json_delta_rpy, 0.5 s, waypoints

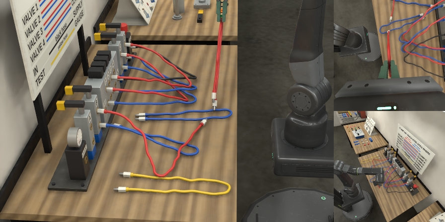R 370 -198 277, 2 30 -95, 100 -7 0, 7. Base. Camera 302 1563 1025, 13 -83 -54, -99 -13 -5

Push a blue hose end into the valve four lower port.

{"arm": {"position": {"x": -10.2, "y": -129.7, "z": -149.9}, "rotation": {"roll": 7.0, "pitch": -0.2, "yaw": 4.6}, "grip": 0.00}, "base": {"forward": -0.1, "left": -0.1, "turn_left": 0.0}}
